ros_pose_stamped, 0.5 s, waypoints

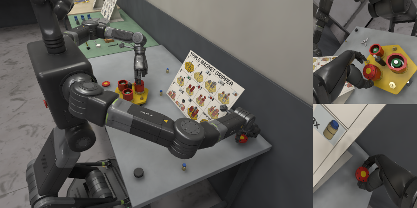R 623 -442 853, 0 0 -100, 100 7 0, 48, tips 15 15 124, 24 78 125, 6 77 125, -10 40 62, -21 40 56. L 388 144 942, 0 -1 -100, 49 87 0, 69, tips 16 -4 124, 24 -89 126, 6 -89 126, -10 -41 61, -22 -40 55. Base. Camera -58 -759 1597, 41 65 -65, 85 -53 0
right_pose: {position: {x: 0.6235, y: -0.4415, z: 0.8528}, orientation: {x: 0.682, y: 0.731, z: 0.000, w: 0.000}}
right_gripper: {position: 0.0479}
right_thumb: {thumb_x: 0.0154, thumb_y: 0.0147, thumb_z: 0.1243}
right_index: {index_x: 0.0240, index_y: 0.0777, index_z: 0.1252}
right_middle: {middle_x: 0.0063, middle_y: 0.0775, middle_z: 0.1250}
right_ring: {ring_x: -0.0099, ring_y: 0.0405, ring_z: 0.0623}
right_little: {little_x: -0.0209, little_y: 0.0398, little_z: 0.0556}
left_pose: {position: {x: 0.3877, y: 0.1442, z: 0.9422}, orientation: {x: 0.255, y: 0.967, z: -0.003, w: 0.002}}
left_gripper: {position: 0.0694}
left_thumb: {thumb_x: 0.0156, thumb_y: -0.0044, thumb_z: 0.1244}
left_index: {index_x: 0.0237, index_y: -0.0888, index_z: 0.1256}
left_middle: {middle_x: 0.0061, middle_y: -0.0889, middle_z: 0.1255}
left_ring: {ring_x: -0.0097, ring_y: -0.0413, ring_z: 0.0606}
left_little: {little_x: -0.0217, little_y: -0.0400, little_z: 0.0548}
base: {forward: 0.0000, left: 0.0000, turn_left: 0.000}

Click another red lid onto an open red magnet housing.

right_pose: {position: {x: 0.5987, y: -0.4282, z: 0.9596}, orientation: {x: 0.659, y: 0.752, z: 0.001, w: 0.001}}
right_gripper: {position: 0.0329}
right_thumb: {thumb_x: 0.0166, thumb_y: 0.0367, thumb_z: 0.1200}
right_index: {index_x: 0.0227, index_y: 0.0653, index_z: 0.1234}
right_middle: {middle_x: 0.0064, middle_y: 0.0657, middle_z: 0.1222}
right_ring: {ring_x: -0.0099, ring_y: 0.0409, ring_z: 0.0581}
right_little: {little_x: -0.0212, little_y: 0.0408, little_z: 0.0521}
left_pose: {position: {x: 0.3565, y: 0.1923, z: 0.9815}, orientation: {x: 0.260, y: 0.966, z: -0.001, w: -0.001}}
left_thumb: {thumb_x: 0.0146, thumb_y: -0.0047, thumb_z: 0.1245}
left_index: {index_x: 0.0240, index_y: -0.0894, index_z: 0.1255}
left_middle: {middle_x: 0.0060, middle_y: -0.0895, middle_z: 0.1255}
left_ring: {ring_x: -0.0096, ring_y: -0.0402, ring_z: 0.0658}
left_little: {little_x: -0.0207, little_y: -0.0386, little_z: 0.0595}
